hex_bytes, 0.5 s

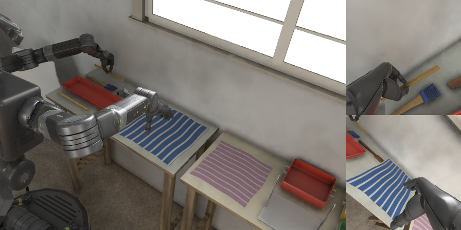R -13 817 919, 0 100 0, 47 0 88, 96, tips 15 -12 123, 21 106 124, 4 106 125, -13 107 122, -28 104 102. L -281 898 1419, 1 100 1, -57 2 -82, 0, tips 15 -36 124, 16 -57 125, 7 -45 63, -10 -42 56, -22 -42 51. Base. Camera 1757, 4 64 77, 100 -7 0

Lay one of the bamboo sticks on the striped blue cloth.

8188057F68008008000008008008008008008008008008008008008008008008007EF800803800800800FFF8008008008008008008008008008008008008008008007B96097D4
